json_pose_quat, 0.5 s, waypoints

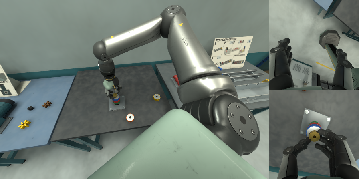R 499 -154 113, 1 0 -100, 8 100 0, 21, tips 0 -18 144, 23 19 146, 0 20 147, -23 7 143. L 344 443 353, 0 0 -100, 0 -100 0, 126, tips 0 76 145, 23 -74 147, 0 -74 147, -23 -74 147. Base. Head -36 50. Camera 118 -45 602, 52 -38 -77, -59 -81 0
{"right": {"position": [0.499, -0.154, 0.113], "rotation": [0.004, 0.039, 0.999, -0.001], "gripper": 0.021, "thumb": [0.000, -0.018, 0.144], "index": [0.023, 0.019, 0.146], "middle": [0.000, 0.020, 0.147], "ring": [-0.023, 0.007, 0.143]}, "left": {"position": [0.344, 0.443, 0.353], "rotation": [0.001, 1.000, 0.000, -0.001], "gripper": 0.126, "thumb": [0.000, 0.076, 0.145], "index": [0.023, -0.074, 0.147], "middle": [0.000, -0.074, 0.147], "ring": [-0.023, -0.074, 0.147]}, "base": [0.000, 0.000, 0.000], "head": [-0.630, 0.873]}

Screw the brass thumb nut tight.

{"right": {"position": [0.494, -0.159, 0.112], "rotation": [0.001, 0.321, 0.947, -0.001], "gripper": 0.006, "thumb": [0.000, -0.001, 0.137], "index": [0.023, 0.010, 0.143], "middle": [0.000, 0.007, 0.143]}, "left": {"position": [0.344, 0.443, 0.354], "rotation": [0.000, 1.000, 0.000, -0.001]}, "base": [0.000, 0.000, 0.001]}
